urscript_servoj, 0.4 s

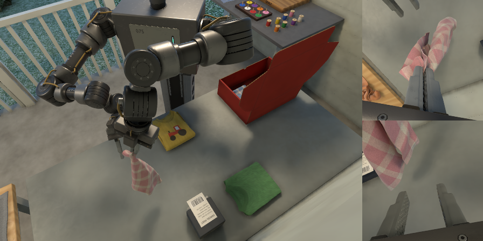R joints 71 20 -76 117 -69 -57 135, 561 -12 1016, 69 39 -61, 50 -87 0, 40. L joints 122 13 -108 75 -71 32 150, 618 87 1211, 14 -24 -96, 13 97 -22, 2. Torso joints 780. Base. Camera 866 322 1777, -55 -18 -82, -25 97 -5
servoj([1.2475, 0.3566, -1.3292, 2.0468, -1.2099, -0.9912, 2.3503]) # right
rq_move(163) # right
servoj([2.1321, 0.2244, -1.8819, 1.3029, -1.2360, 0.5580, 2.6247]) # left
rq_move(250) # left
set_torso([0.780])
set_base([0.000, 0.000, 0.0000])

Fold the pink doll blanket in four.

servoj([2.1321, 0.2245, -1.8817, 1.3029, -1.2363, 0.5578, 2.6260]) # left
rq_move(255) # left
set_base([0.000, 0.000, 0.0001])
